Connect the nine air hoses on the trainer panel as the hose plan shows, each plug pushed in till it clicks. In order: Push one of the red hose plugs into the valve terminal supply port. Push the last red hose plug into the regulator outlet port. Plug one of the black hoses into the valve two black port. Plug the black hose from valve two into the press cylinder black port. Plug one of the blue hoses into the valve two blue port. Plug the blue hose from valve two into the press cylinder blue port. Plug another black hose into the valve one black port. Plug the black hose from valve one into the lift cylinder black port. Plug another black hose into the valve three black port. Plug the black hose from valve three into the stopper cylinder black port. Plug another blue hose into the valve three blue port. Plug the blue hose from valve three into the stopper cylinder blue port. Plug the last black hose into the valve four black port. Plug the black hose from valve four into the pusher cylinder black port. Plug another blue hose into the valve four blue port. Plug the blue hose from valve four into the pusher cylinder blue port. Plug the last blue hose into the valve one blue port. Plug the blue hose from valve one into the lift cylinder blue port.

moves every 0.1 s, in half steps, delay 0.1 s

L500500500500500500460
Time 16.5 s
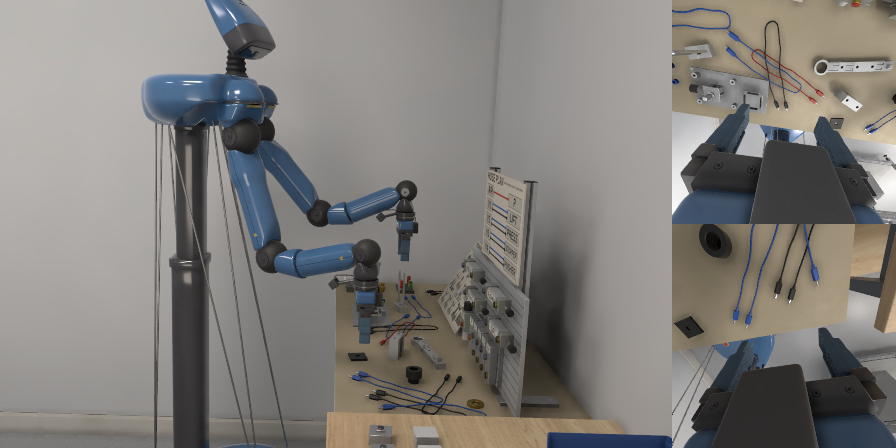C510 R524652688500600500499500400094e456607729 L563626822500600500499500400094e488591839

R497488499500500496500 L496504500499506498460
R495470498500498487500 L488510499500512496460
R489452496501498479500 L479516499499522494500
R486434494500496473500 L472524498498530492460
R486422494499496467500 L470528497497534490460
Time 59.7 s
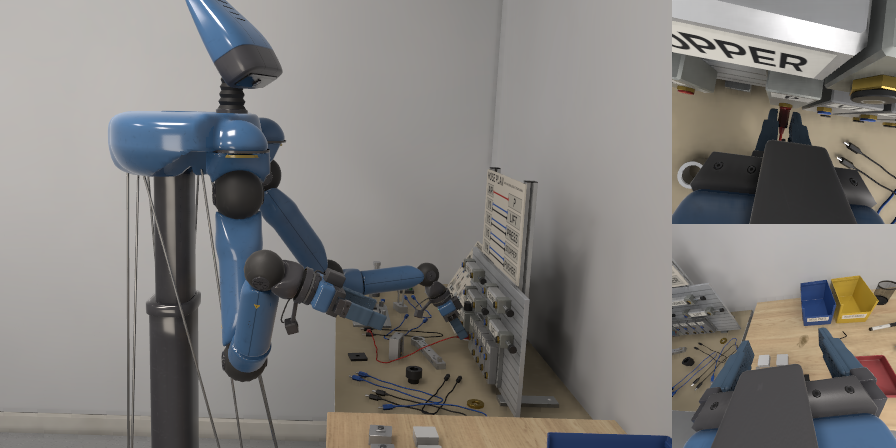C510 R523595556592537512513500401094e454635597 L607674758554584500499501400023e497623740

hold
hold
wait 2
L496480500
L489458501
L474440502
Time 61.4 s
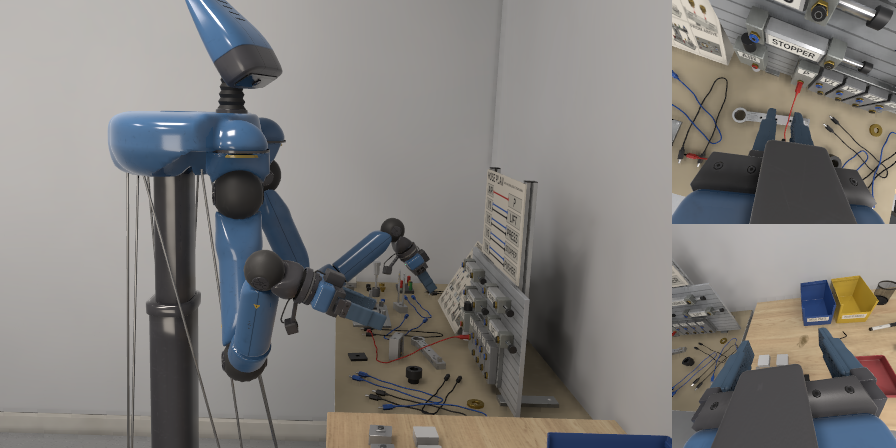C510 R523595556592537512513500401094e454635597 L579639766557581511519500402023e481631738

L467536545499462503500
L466536544501464502500
L466534544500464500500
L463534543500464500500
L465534542501464502500
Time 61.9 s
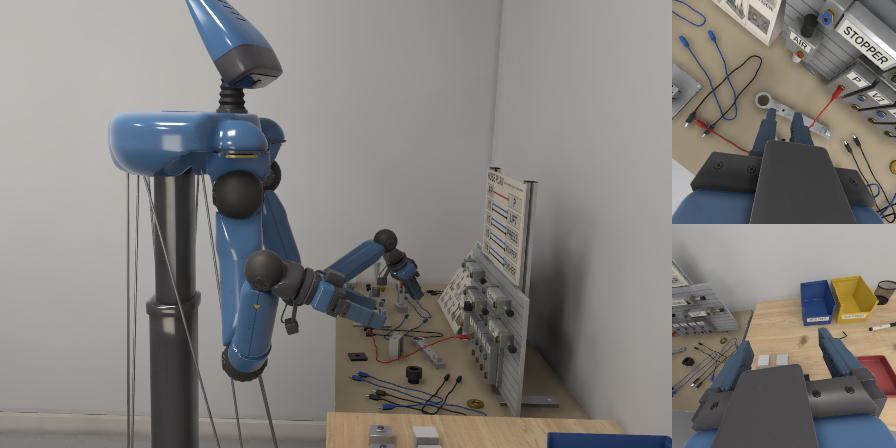C510 R523595556592537512513500401094e454635597 L569649779548582531555500416023e472635736

L465536542499464503500
L466534544500464500500
L464534544500464500500
L462534541498464501500
L462534541498464501500
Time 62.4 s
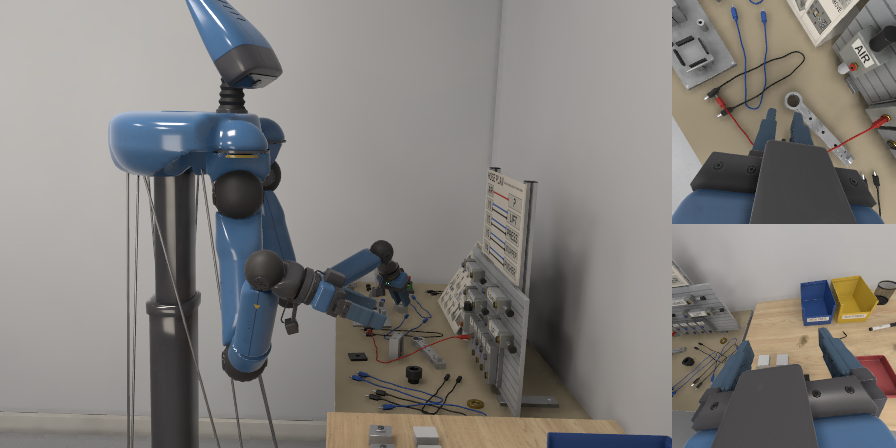C510 R523595556592537512513500401094e454635597 L559659791534583545580500440023e468636736

L463534543501464502500
L464534540501464502500
L464534540500464500500
L462534541500464500500
L462532541498466501500
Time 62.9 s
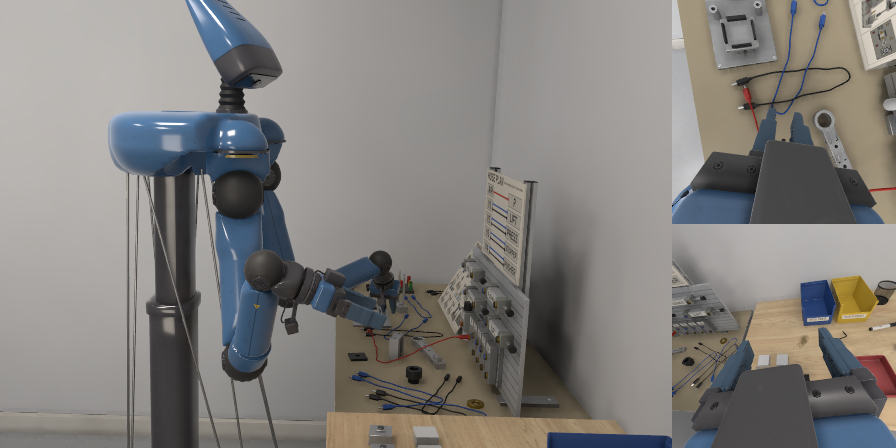C510 R523595556592537512513500401094e454635597 L549668801518583553595500468023e468636737

L463532538498466501500
L463534538500464500500
L463534538500464500500
L464532535498466501500
L472526529498472501500
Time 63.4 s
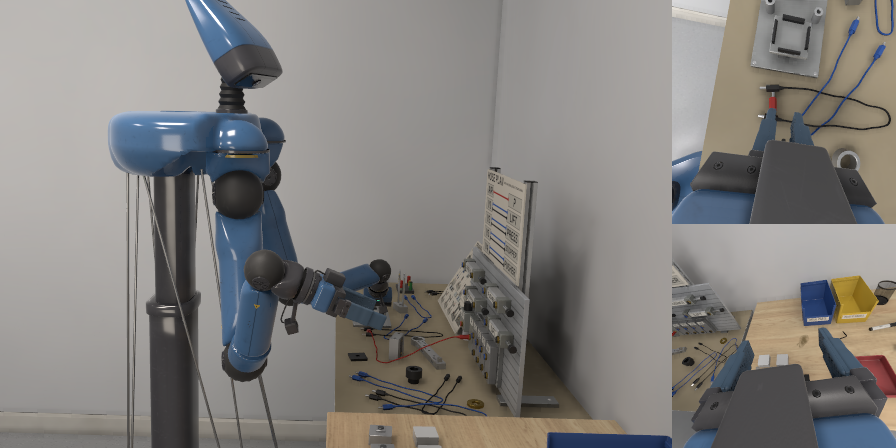C510 R523595556592537512513500401094e454635597 L538678813498584555600500504023e470635741

L481518520500482500500
L489508510500490500500
hold
hold
hold
hold
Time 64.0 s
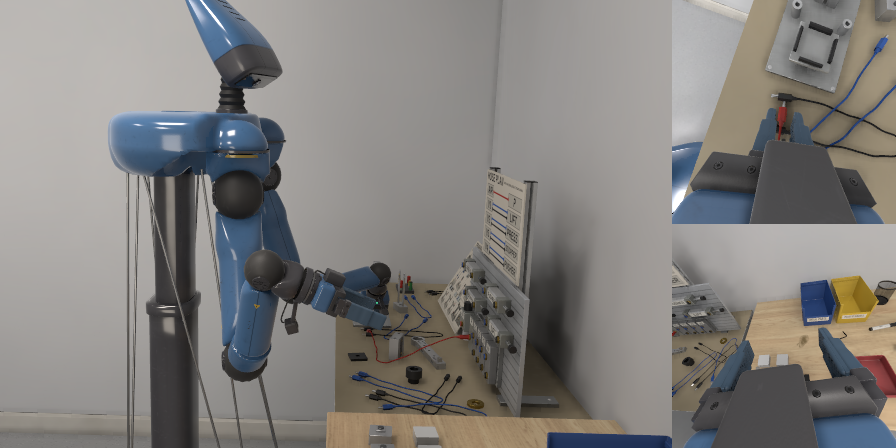C510 R523595556592537512513500401094e454635597 L535681816492584554599500514023e472634742

L499506503493502499500
L498512505486502498500
L498518510479502497500
L498522510474504497500
L499524507479504497500
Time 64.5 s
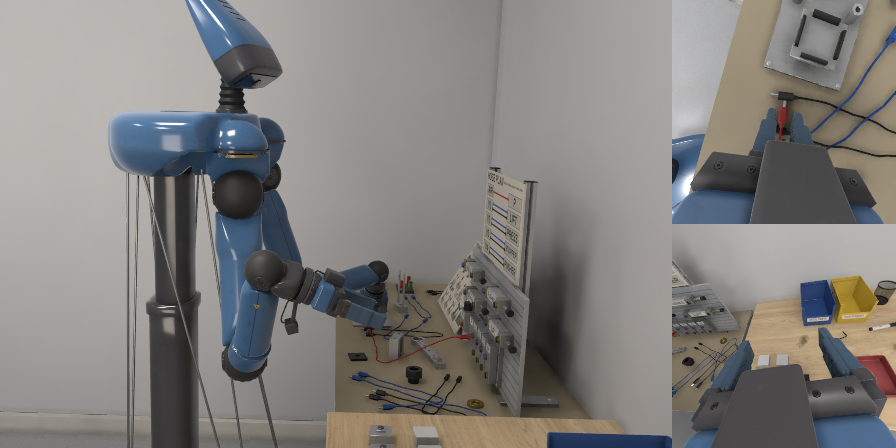C510 R523595556592537512513500401094e454635597 L535685818495591541599500511023e473633746

L499528503486502498500
L498528501493500499500
L500524500
L500514500
hold
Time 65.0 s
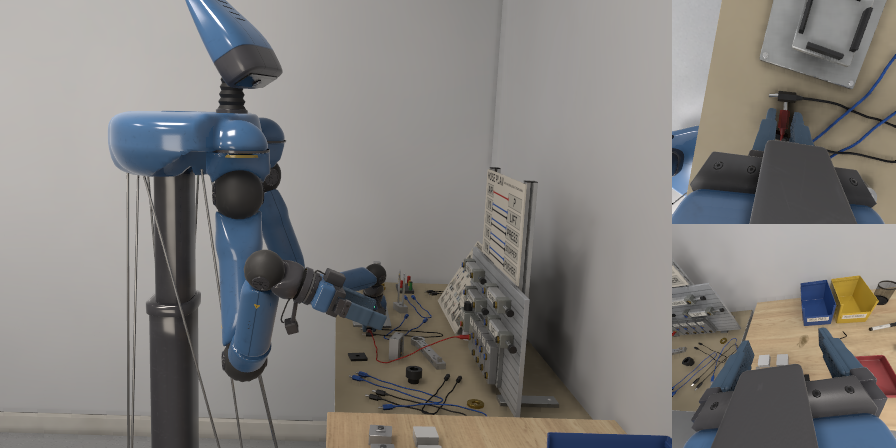C510 R523595556592537512513500401094e454635597 L535691818496594534599500511023e474632748

hold
L500500500500500500476
hold
hold
hold
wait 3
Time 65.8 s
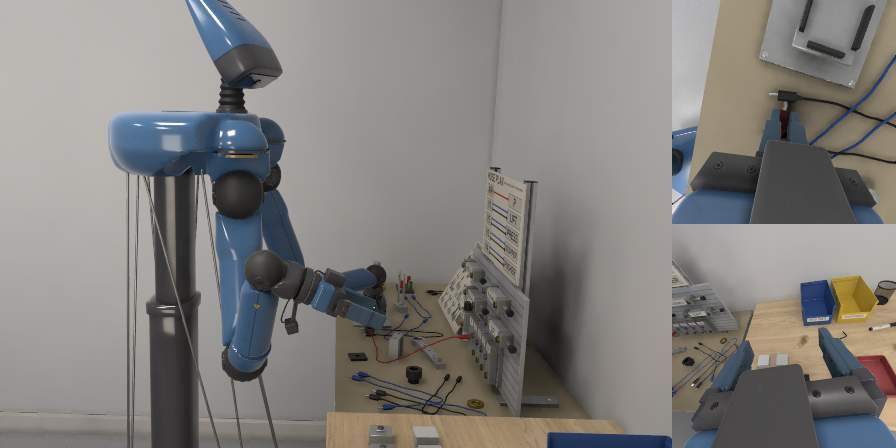C510 R523595556592537512513500401094e454635597 L535692818496594535599500511013e474632748

hold
L500474500
L500446500
L502422499500506500500
L505404497500514500500
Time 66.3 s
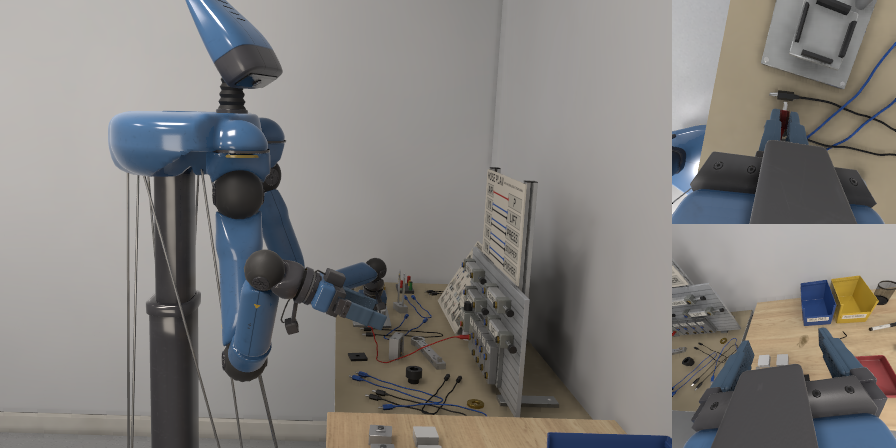C510 R523595556592537512513500401094e454635597 L535684818497594535600500510013e474632748

L513406494503522501500
L519418493503530501500
L521428492503536501500
L521436492503538501500
L521440492502536499500
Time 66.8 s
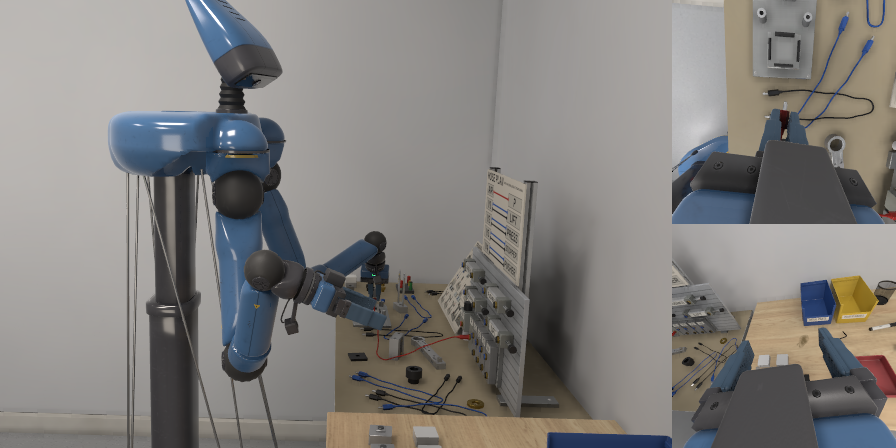C510 R523595556592537512513500401094e454635597 L539660816506593537599500483013e475632749

L522440491502536499500
L522440491502536499500
L523444489504536498500
L529454486504536498500
L534464483504536498500
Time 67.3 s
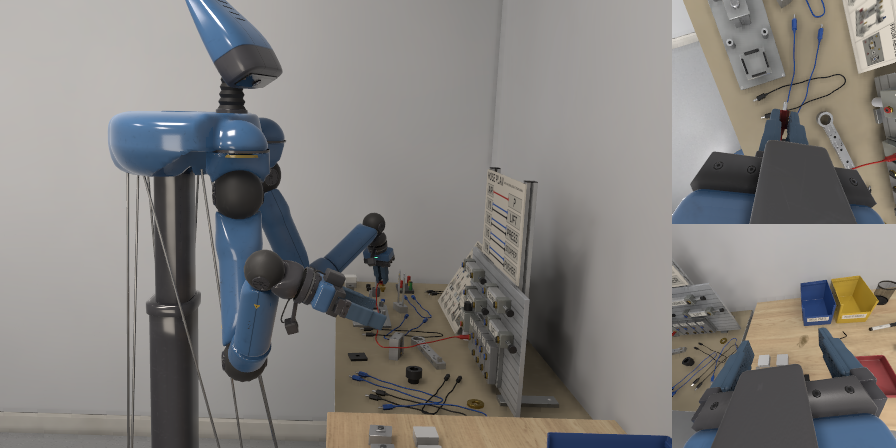C510 R523595556592537512513500401094e454635597 L546644813520592535587500450013e478630751

L542474482505536496500
L545484478506536495500
L549488476505536493500
L549488474505536493500
L548488474504536494500
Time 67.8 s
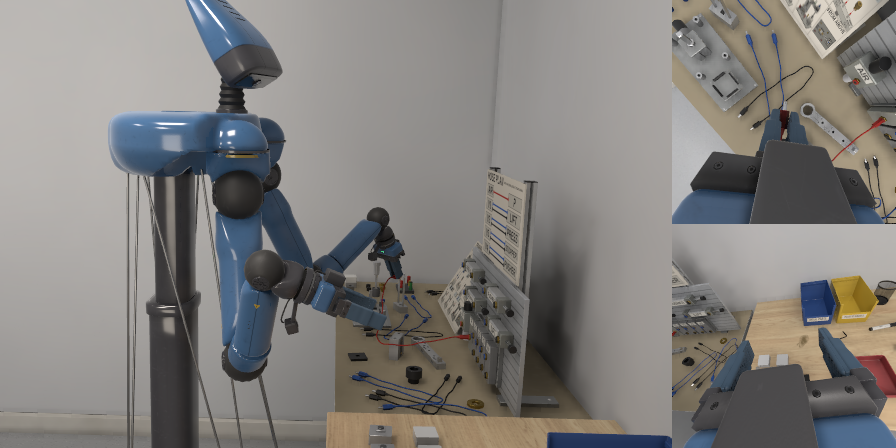C510 R523595556592537512513500401094e454635597 L558639808535589529564500423013e481629751

L548490474504536494500
L548490474503536492500
L548490474503536492500
L547488473503536492500
L549488472503536492500
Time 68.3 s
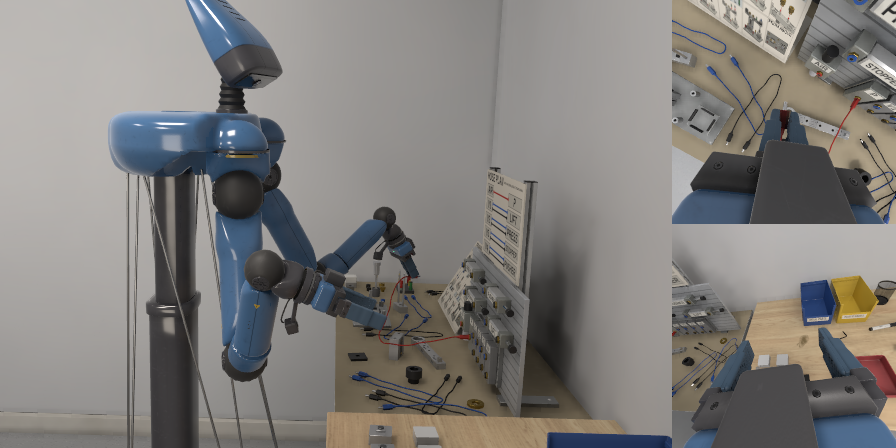C510 R523595556592537512513500401094e454635597 L572636800549585518534500406013e485627752

L547490473501536493500
L549496474500534491500
L557524479501530493500
L564552484501524497500
L560576495499514503500
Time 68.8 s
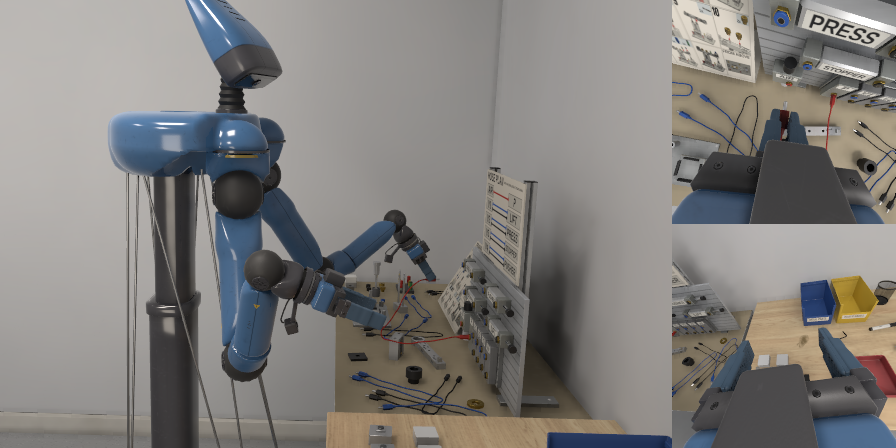C510 R523595556592537512513500401094e454635597 L586638794557582502503500400013e490624754

L551584504
L537572507501500502500
L524552504502500504500
L510526502
L501506502500498500500
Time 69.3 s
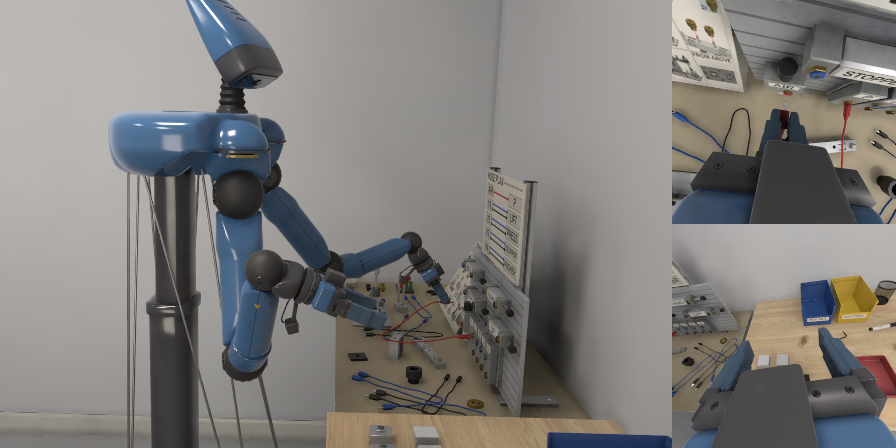C510 R523595556592537512513500401094e454635597 L598657794555584499498500400013e497619756

hold
hold
L500500500
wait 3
L502518499
L505540496
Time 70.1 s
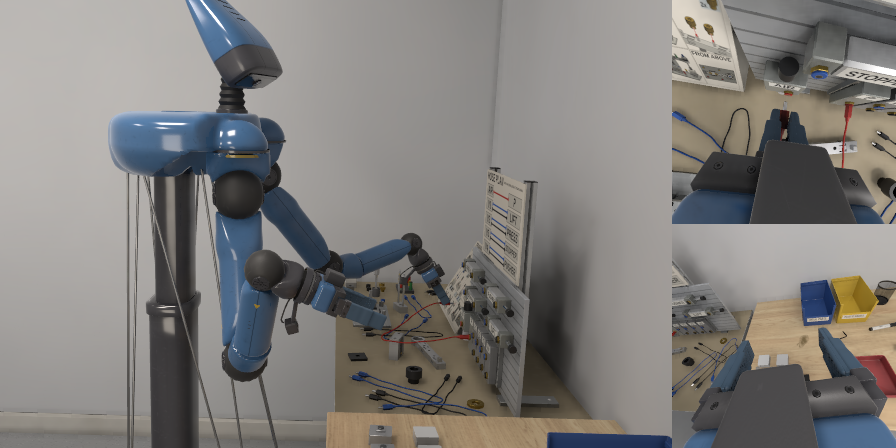C510 R523595556592537512513500401094e454635597 L598657794555583499499500400013e497619755

L507558492
L509564491
L516554492
L522538494503498501500
L521518497
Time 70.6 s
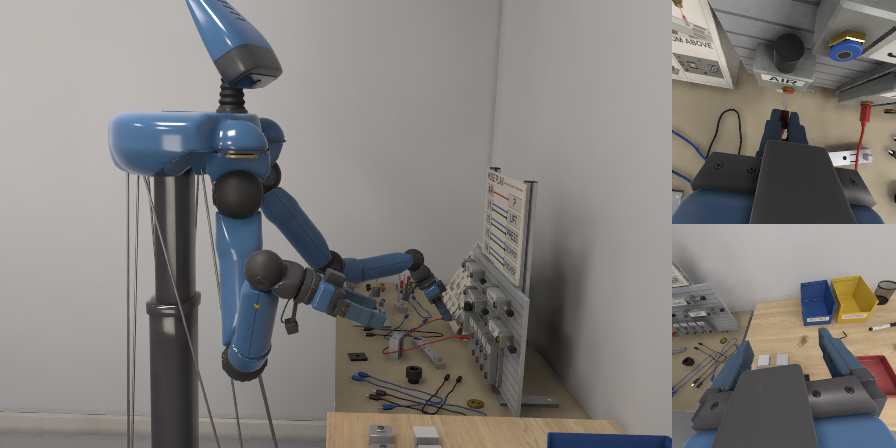C510 R523595556592537512513500401094e454635597 L601671793555584499499500400013e498618755

L518504500500500500500
L515500499
L513498500
hold
hold
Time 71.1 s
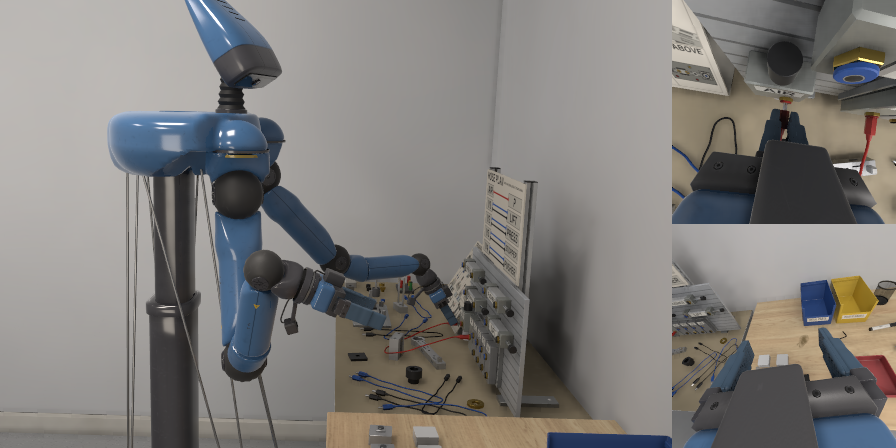C510 R523595556592537512513500401094e454635597 L605674792554584500499500400013e503614756

hold
L512498501
L516498501
L521498501
L521496501
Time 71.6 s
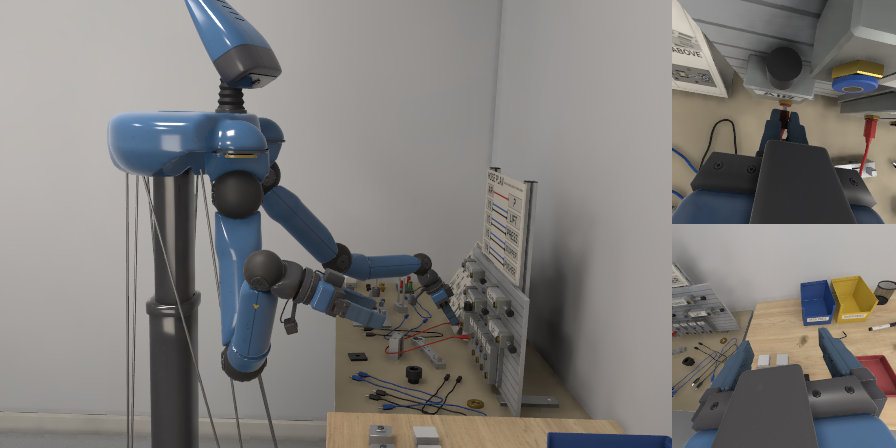C510 R523595556592537512513500401094e454635597 L606674792554584500499500400013e504613756

L525496501
L528496502
L526496503
hold
hold
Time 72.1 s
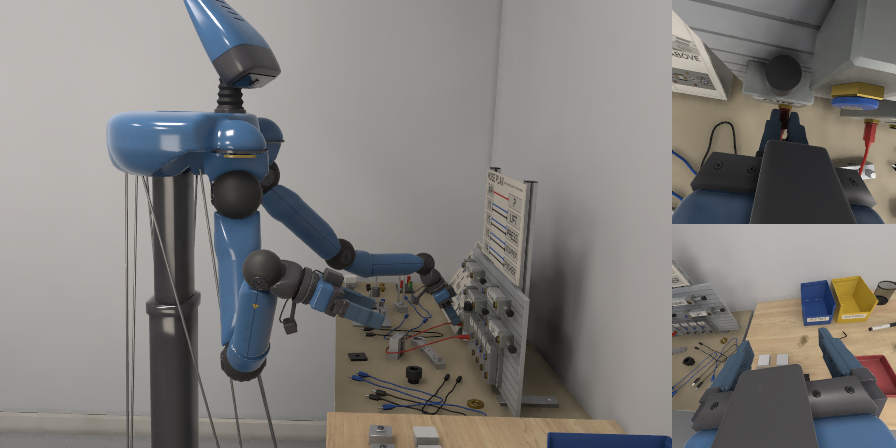C510 R522595556592537512513500401094e454635597 L607674792552585499499500400013e507610757

hold
L514496502
L507496501
L501498502
L497498499
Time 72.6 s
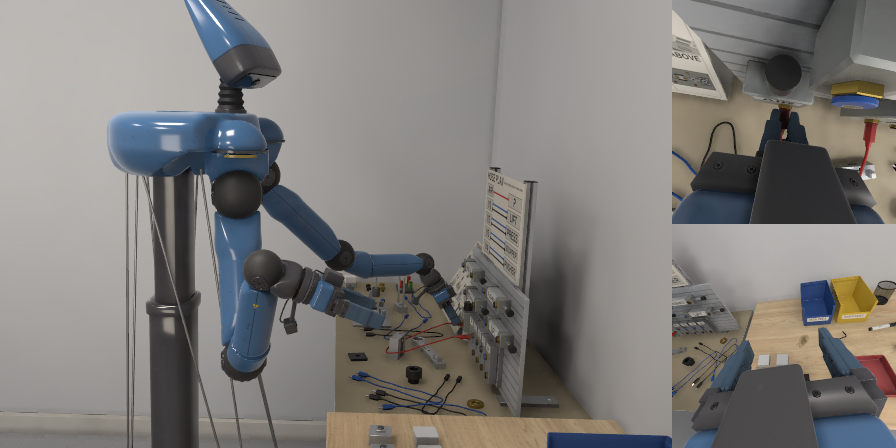C510 R523595556592537512513500401094e454635597 L607674792553585500499500400013e506611757

L497498499
L497498499
hold
hold
L500498500
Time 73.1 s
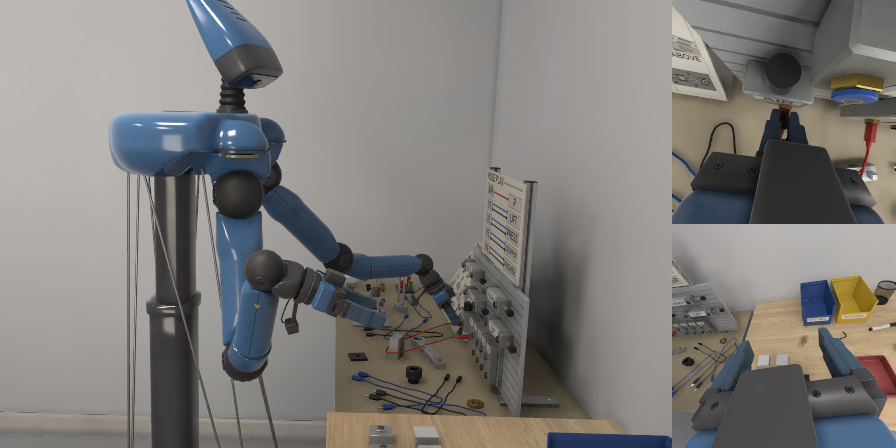C510 R523595556592537512513500401094e454635597 L607674792555584500499500400013e504613756

L502498499500500500510
L500498500500500500505
hold
hold
L500500500
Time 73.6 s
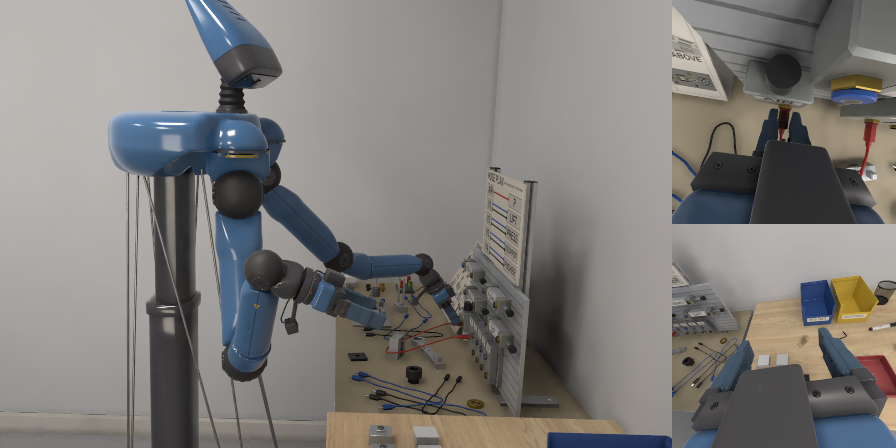C510 R523595556592537512513500401094e454635597 L607674792554584500499500400018e505612756

hold
hold
L494480501
L485458501
L469438500
L453424501
